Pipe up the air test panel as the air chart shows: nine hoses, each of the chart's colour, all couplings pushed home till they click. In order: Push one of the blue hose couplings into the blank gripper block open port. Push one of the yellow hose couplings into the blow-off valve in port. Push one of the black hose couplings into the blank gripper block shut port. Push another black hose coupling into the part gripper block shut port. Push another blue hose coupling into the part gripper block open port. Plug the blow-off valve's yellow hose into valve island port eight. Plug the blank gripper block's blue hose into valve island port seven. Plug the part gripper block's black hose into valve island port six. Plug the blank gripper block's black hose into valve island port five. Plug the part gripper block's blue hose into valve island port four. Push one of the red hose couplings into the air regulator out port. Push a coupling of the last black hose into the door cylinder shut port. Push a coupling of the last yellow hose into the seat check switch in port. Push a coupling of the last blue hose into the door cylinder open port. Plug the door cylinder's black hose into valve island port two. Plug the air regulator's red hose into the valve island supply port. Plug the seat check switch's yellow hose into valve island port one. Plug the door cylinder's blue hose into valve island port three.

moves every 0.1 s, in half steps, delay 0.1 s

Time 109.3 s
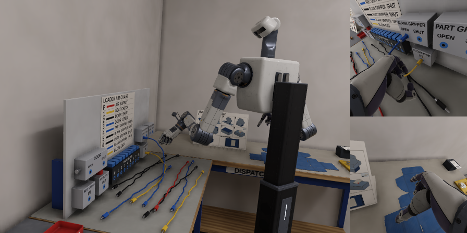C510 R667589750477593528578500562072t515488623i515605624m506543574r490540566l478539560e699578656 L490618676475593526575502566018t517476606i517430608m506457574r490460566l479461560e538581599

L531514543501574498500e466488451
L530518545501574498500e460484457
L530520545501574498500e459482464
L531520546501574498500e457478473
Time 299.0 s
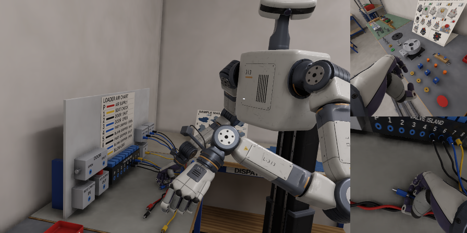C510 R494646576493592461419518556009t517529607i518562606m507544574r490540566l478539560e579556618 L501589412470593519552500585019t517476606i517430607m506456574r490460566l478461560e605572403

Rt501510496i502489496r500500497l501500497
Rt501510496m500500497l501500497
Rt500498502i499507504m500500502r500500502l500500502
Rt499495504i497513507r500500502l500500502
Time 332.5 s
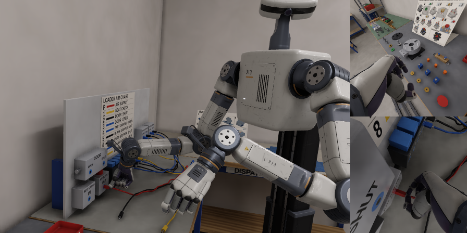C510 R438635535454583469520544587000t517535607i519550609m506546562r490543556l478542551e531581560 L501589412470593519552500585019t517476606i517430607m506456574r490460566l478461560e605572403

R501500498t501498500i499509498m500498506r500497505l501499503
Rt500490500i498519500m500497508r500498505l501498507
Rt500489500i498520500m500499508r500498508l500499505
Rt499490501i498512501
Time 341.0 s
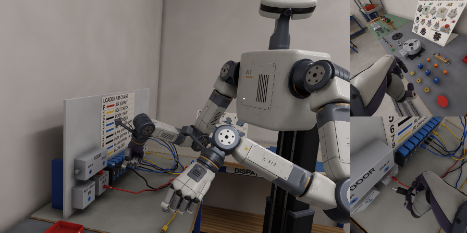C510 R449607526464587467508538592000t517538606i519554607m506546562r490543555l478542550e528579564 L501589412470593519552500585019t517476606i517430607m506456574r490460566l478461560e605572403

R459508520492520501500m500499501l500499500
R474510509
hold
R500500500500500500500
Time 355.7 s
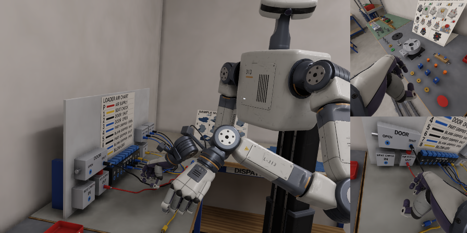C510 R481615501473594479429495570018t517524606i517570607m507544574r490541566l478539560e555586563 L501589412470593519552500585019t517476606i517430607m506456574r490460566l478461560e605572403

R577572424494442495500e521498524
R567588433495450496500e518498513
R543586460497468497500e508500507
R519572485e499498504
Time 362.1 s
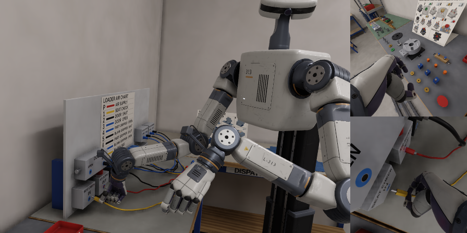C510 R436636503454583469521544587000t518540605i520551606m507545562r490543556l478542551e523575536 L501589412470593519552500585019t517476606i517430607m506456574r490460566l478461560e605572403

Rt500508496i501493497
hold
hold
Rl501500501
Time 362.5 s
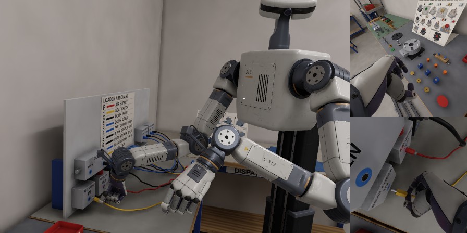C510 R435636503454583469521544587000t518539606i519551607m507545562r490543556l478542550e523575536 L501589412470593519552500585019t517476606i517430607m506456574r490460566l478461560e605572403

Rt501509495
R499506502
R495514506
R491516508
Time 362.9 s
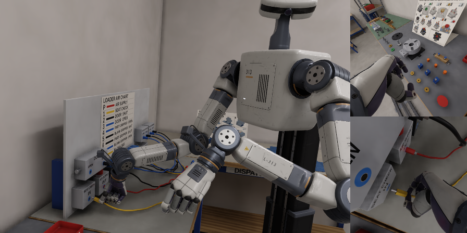C510 R435637503454583469521544587000t518539607i519551607m507545562r490543556l478542551e523575536 L501589412470593519552500585019t517476606i517430607m506456574r490460566l478461560e605572403

R493510505
hold
hold
hold
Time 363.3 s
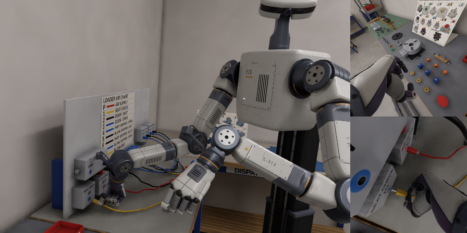C510 R434639504454583469521544587000t518539607i519551607m507545562r490543556l478542551e522574536 L501589412470593519552500585019t517476606i517430607m506456574r490460566l478461560e605572403

R500502500
R497504500
R494502500
R492498501
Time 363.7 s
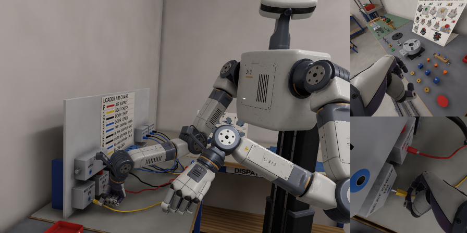C510 R434639504454583469521544587000t518539607i519551607m507545562r490543556l478542551e522574536 L501589412470593519552500585019t517476606i517430607m506456574r490460566l478461560e605572403

R493496502
R493496502
R492490501
R490486499
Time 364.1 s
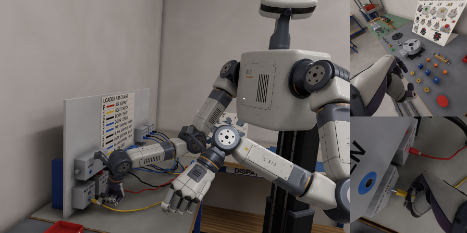C510 R433639504454583469521544587000t518539607i519551607m507545562r490543556l478542551e521573536 L501589412470593519552500585019t517476606i517430607m506456574r490460566l478461560e605572403

R492486501t501510494i502491495
R493492502t501512493i502489494
Rt502514491i503488492
Rt502516490i503486491
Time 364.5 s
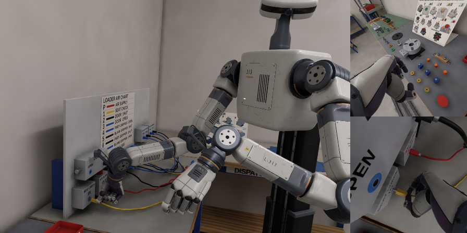C510 R432637504454583469521544587000t518539607i519552607m507545562r490543556l478542551e520573536 L501589412469593519552500585019t517476606i517430607m506456574r490460566l478461560e605572403

Rt502518488i503485489
Rt503519487i504483488
R492494501
R486488501
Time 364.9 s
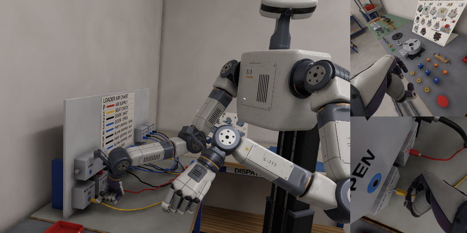C510 R432637504454583469521544587000t518540606i519551607m507545562r490543556l478542551e520573536 L501589412470593519552500585019t517476606i517430607m506456574r490460566l478461560e605572403

R479486503
R472488505
R471494506
R468494506
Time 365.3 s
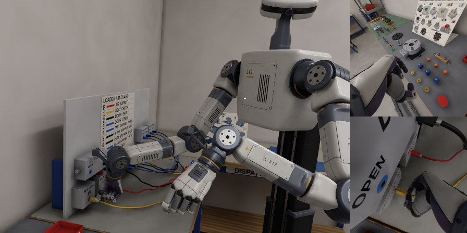C510 R431635504455583469521544587000t518540606i519552607m507545562r490543556l478542551e519572535 L502589412469593519552500585019t517476606i517430607m506456574r490460566l478461560e605572403

R475498507
Ri504482487
R483498507
R496498505
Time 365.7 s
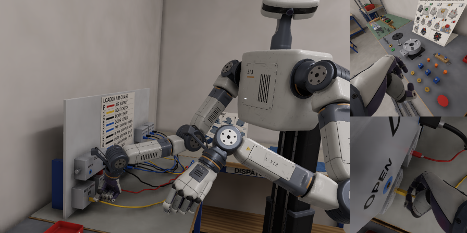C510 R430635504454583469521544587000t517539606i519552608m507545562r490543556l478542551e518571535 L502589412469593519552500585019t517476606i517430607m506456574r490460566l478461560e605572403

R503498503
R503500503
hold
hold
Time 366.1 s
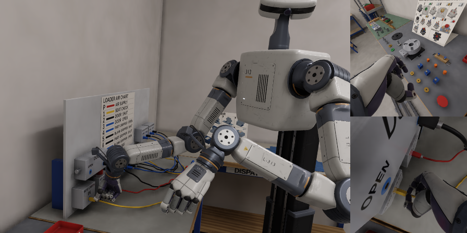C510 R430635504454583469521544587000t517539606i519552608m507545562r490543556l478542551e519572535 L501589412470593519552500585019t517476606i517430607m506456574r490460566l478461560e605572403

Rt503518488i503484488
Rt503514492i503487492l500500499
Rt502510495i502491495
Ri502491494
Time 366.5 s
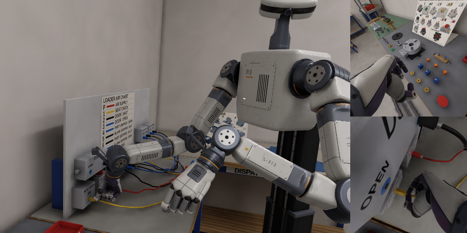C510 R430635504454583469521544587000t517538607i519552608m507545562r490543556l478542550e519572535 L501589412470593519552500585019t517476606i517430607m506456574r490460566l478461560e605572403

hold
Rt502511494l500500501
hold
hold
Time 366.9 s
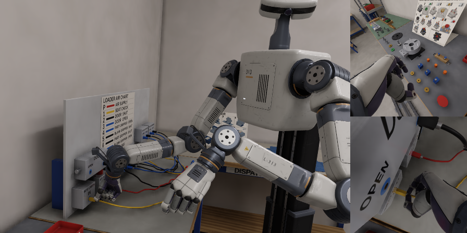C510 R430635504454583469521544587000t517538607i519553609m507545562r490543556l478542551e519572535 L501589412470593519552500585019t517476606i517430607m506456574r490460566l478461560e605572403

hold
hold
hold
Rt502510494i502491494m500500501
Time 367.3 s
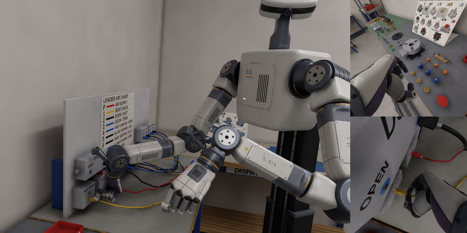C510 R430635504454583469521544587000t517538607i519553609m507545562r490543556l478542551e519572535 L501589412470593519552500585019t517476606i517430607m506456574r490460566l478461560e605572403

Rt501504497i501498497m500500502r500499502l501499502
Rt501494500i499510499m500499507r500499504l501497504
Rt500487500i498516499m499500508r500498509l500499505
Rt500486500i498516500r500499505l500499504
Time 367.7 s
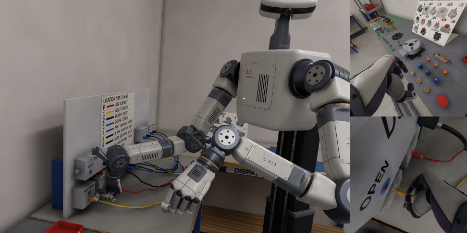C510 R430635504454583469521544587001t517535607i519558607m507544567r490542559l478540554e519572535 L501589412470593519552500585019t517476606i517430607m506456574r490460566l478461560e605572403

Ri499509500m500500506
Rt500497500m500499504r500500502l500500502
Rr500499503
Rr500500502l501500502
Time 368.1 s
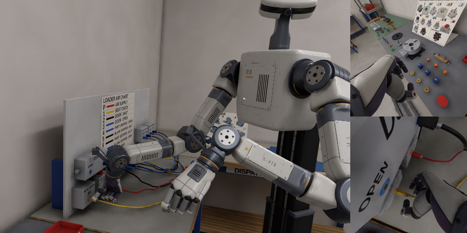C510 R430635505454583469521544587019t517523607i517570607m506544574r490541564l478540557e519572535 L501589412470593519552500585019t517476606i517430607m506456574r490460566l478461560e605572403

R502496501r500500501l501499502
R503490505504500498500l501500501
R508482509521500494500l500500501
R511472509539500492500
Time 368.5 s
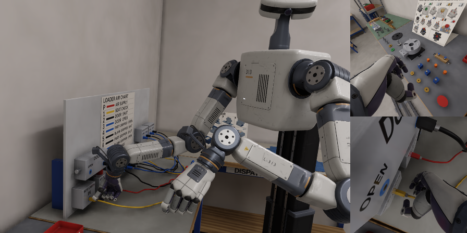C510 R431634505455584471521542588019t517523607i517571607m506544574r490541566l479539559e519573536 L501589412470593519552500585019t517476606i517430607m506456574r490460566l478461560e605572403

R517462505555500489500
R530454502560498486500e471468464
R554450502555490489500e501498493
R577454506541478493500
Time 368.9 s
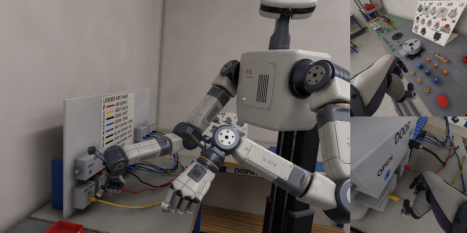C510 R436626508462593502522507597019t517523607i517571607m506544574r490541566l478539560e515568529 L501589412470593519552500585019t517476606i517430607m506456574r490460566l478461560e605572403

R593474515524460497500
R598492525508448499500
R601506530501438498500
R602510529497434497500e583540645
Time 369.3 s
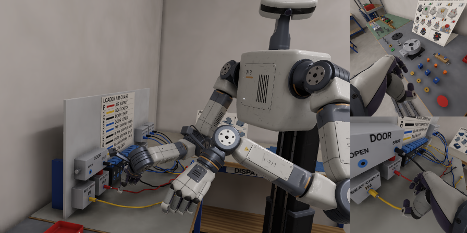C510 R454621511462592505493492599019t517523607i517571607m506544574r490541566l478539560e526578541 L501589412470593519552500585019t517476606i517430607m506456574r490460566l478461560e605572403

R605512529497428497500e575520654
R605510529497428497500e566500655
R607510530495428496500e558482652
R607512530495428496500e546464650
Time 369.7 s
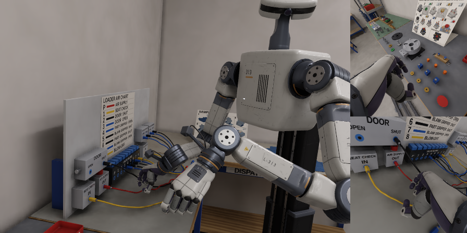C510 R474623515466593485448494585019t517523607i517571607m506544574r490541566l478539560e542583570 L501589412470593519552500585019t517476606i517430607m506456574r490460566l478461560e605572403

R605514529497430495500e532448643
R601514528498430496500e520434632
R597530526498432496500e509428614
R592552525498436496500
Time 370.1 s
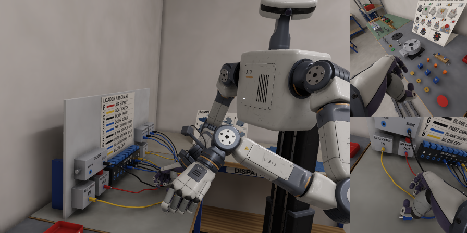C510 R496626520480593470414497550019t517523607i517571607m506544574r490541566l478539560e549573599 L501589412470593519552500585019t517476606i517430607m506456574r490460566l478461560e605572403

R569566521498456496500
R533564513498478496500
R509546505
hold
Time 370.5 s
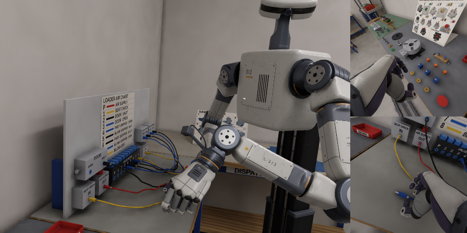C510 R508638524491593466403500526019t517523607i517571607m506544574r490541566l478539560e551565611 L501589412470593519552500585019t517476606i517430607m506456574r490460566l478461560e605572403

hold
hold
hold
R496512505t500505499i500495500
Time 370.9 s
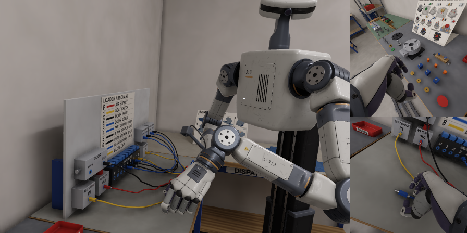C510 R508639524491593466403500526019t517523607i517571607m506544574r490541566l478539560e552565610 L501589412470593519552500585019t517476606i517430607m506456574r490460566l478461560e605572403

R489524509
R489530509t500504500i500495500
R493530508t500502500i500496500e498506493
R499528504e498506493
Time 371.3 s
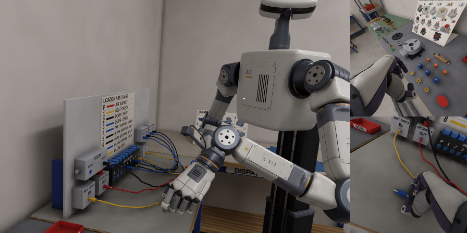C510 R507644525491593466403500526011t517528606i517566608m506543574r490541566l478539560e552566610 L501589412470593519552500585019t517476606i517430607m506456574r490460566l478461560e605572403

R499522502t500502500e499506492
R499512502t500500499i500497499e501504496
R499506502t500505498i501493497m500500498r500500498l500500498e500502497
Rt501510496i502489495m500500497r500500497l501500497
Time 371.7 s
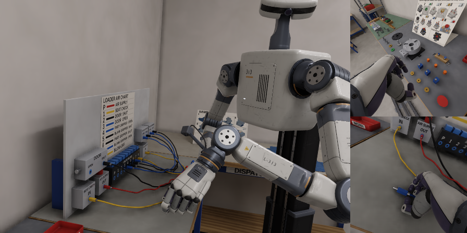C510 R506647525491593465403500526008t518530605i518562607m506543574r490541566l478539560e551566609 L501589412470593519552500585019t517476606i517430607m506456574r490460566l478461560e605572403

Rt501509497i502492496m500500497
Rt500496502i499507503m500500502r500500502l500500501
Rt499492504i498510504m500500502r500500502
Rt499491505i498510505m500500502r500500502
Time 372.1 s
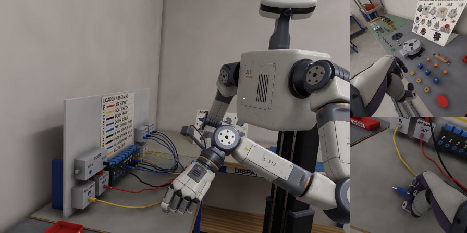C510 R506648525491593465403500526001t518535604i519559605m506543573r490540565l479539558e551567609 L501589412470593519552500585019t517476606i517430607m506456574r490460566l478461560e605572403

Rt499493504i498507504m500500501l500500501
Ri498505503
Rt499501501i500497501
R502506501500502500500t500503500i501495500
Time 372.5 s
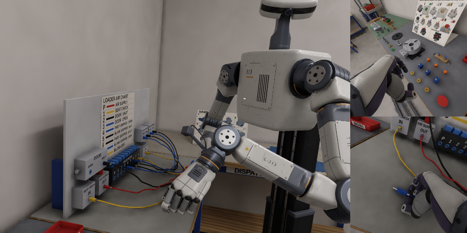C510 R506647525491593465403500526009t518530607i517564608m506543574r490540566l478539559e551566609 L501589412470593519552500585019t517476606i517430607m506456574r490460566l478461560e605572403

R500506500t500504500i501495500
R500504500t500504500i501494500
Ri500495500
Rt499502500i500495500
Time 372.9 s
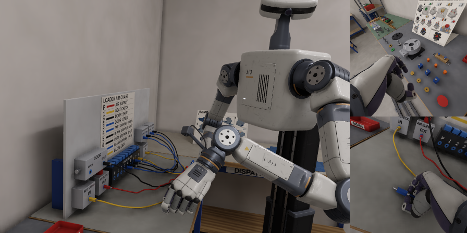C510 R506647525490593465404500527002t518533607i519558608m506543574r490540566l478539559e552567609 L501589412470593519552500585019t517476606i517430607m506456574r490460566l478461560e605572403

Rt499497500i500495500
Ri501495500
R502502501t500506497i501494496m500500499r500500499l501500499
R502496501t501515493i502489492m500500497r500500497l501500497
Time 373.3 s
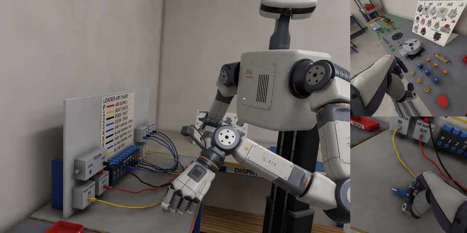C510 R506647525490593465404500527001t518532606i519553608m506543574r490540566l478539559e552567609 L501589412470593519552500585019t517476606i517430607m506456574r490460566l478461560e605572403

R500488500t502521489i503485488
R498476499t501515492i502488492m500500497r500500497l501500497
R500466500t501510496i501492496m500500497r500500497l501500498
R500456500t501508497i501493497m500500497l500500498
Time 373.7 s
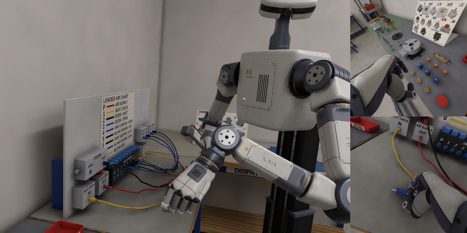C510 R506644525490593465404500527000t518537605i520552607m506543570r491540562l479539556e551566609 L501589412470593519552500585019t517476606i517430607m506456574r490460566l478461560e605572403

R503452500t501508496m500500497r499500497l500500498
R501466498t501509495i501491495m500500497l500500498
R500484500m500500497r500501497l500501498e490494505
Rm500500497l500501498
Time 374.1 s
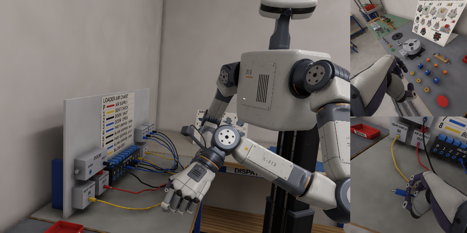C510 R506636525490593465404500527000t519536606i523551608m506543566r490540559l479540553e551563612 L501589412470593519552500585019t517476606i517430607m506456574r490460566l478461560e605572403

Rm500501498r500501498
Rm500501498r499501499l500501499
R495490488500502500500m500501499
R482470466500506500500m500501499r500501499l500501499
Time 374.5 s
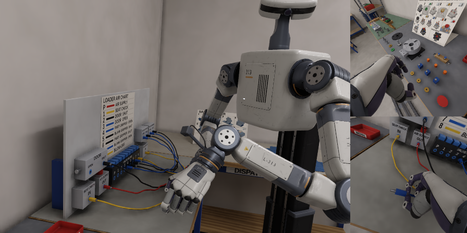C510 R506636525490593466404500527000t519536606i523551608m506544563r490541557l478541551e550563612 L501589412470593519552500585019t517476606i517430607m506456574r490460566l478461560e605572403

R462456432500512500500r500502499
R440456402500520500500t500511495i498492495e480568402
R426464381500524500500e472576369
R424466374500526500500t500510495e468568349
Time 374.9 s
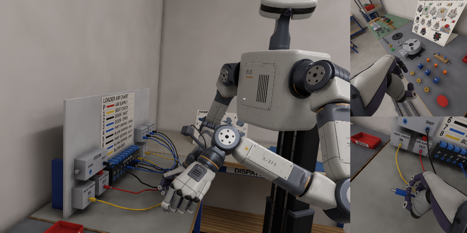C510 R497628511487593466407500537000t518536606i521552608m506545563r490543556l478542551e548571602 L501589412470593518552500585019t517476606i517430607m506456574r490460566l478461560e605572403

R423464379501530498500e464552341
R416456386500536497500e458534335
R406446401497544495500t501512494i502489493e451514334
R395436416494554495500t502514493i503488492e447494336
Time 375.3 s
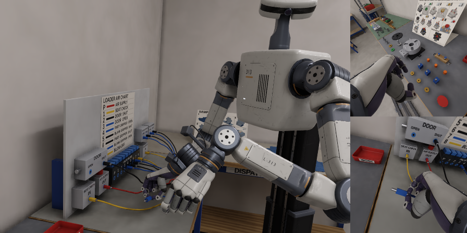C510 R480621488481593470417502556000t517536606i519552608m506545563r490543556l478542551e540582571 L501589412470593519552500585019t517476606i517430607m506456574r490460566l478461560e605572403

R391436436491562492500t501513493e444476346
R394440457488568489500t501511495i502490494
R409454492484570488500t502513493i503488492
R433476534479570487500t502515492i503487491e463470451
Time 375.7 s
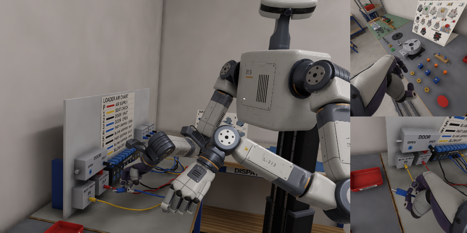C510 R459608476475593473449512586000t517537607i519552608m506545563r490543556l478542551e529578540 L501589412470593519552500585019t517476606i517430607m506456574r490460566l478461560e605572403

R451496571475570489500t502516490i503485489e470486500
R455506591471570493500t503518489i504483488e483498520
R454512598469570496500t503517490i504484489e497504521
R451516601470570498500t502514492i503487491e501504520
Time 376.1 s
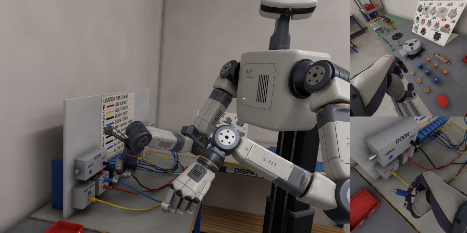C510 R448607490467589470496530595000t517537606i519552608m506545563r490543556l478542551e523575535 L501589412470593519552500585019t517476606i517430607m506456574r490460566l478461560e605572403

R449518585476558500500i503488492e492500515
R450520554487534502500i503487491
R463514524496512502500t502516490i503485489
Rt502514492i503487491
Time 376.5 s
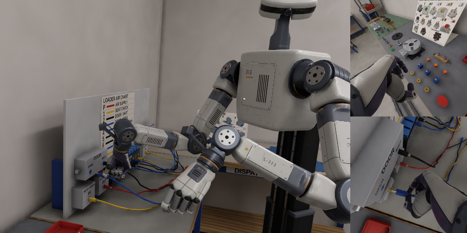C510 R438611505457585470526544586000t517537606i519552608m506545563r490543556l478542551e522575538 L501589412470593519552500585019t517476606i517430607m506456574r490460566l478461560e605572403

R497500500500500500500i503487492
Rt502510495i502491495m500500499r500500499
hold
hold
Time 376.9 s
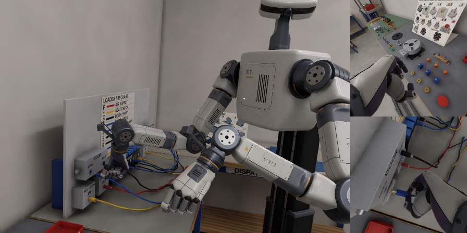C510 R437611505456585470527544586000t517537607i519552608m506545562r490543555l478542551e520574538 L501589412470593519552500585019t517476606i517430607m506456574r490460566l478461560e605572403

Rm500500501
hold
R500500500
hold
hold
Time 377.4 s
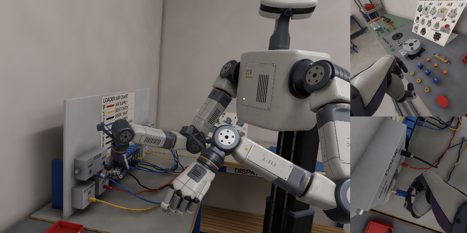C510 R437611505456585470527544586000t517537607i519552608m506545563r490543555l478542550e520574538 L501589412470593519552500585019t517476606i517430607m506456574r490460566l478461560e605572403

hold
hold
hold
hold
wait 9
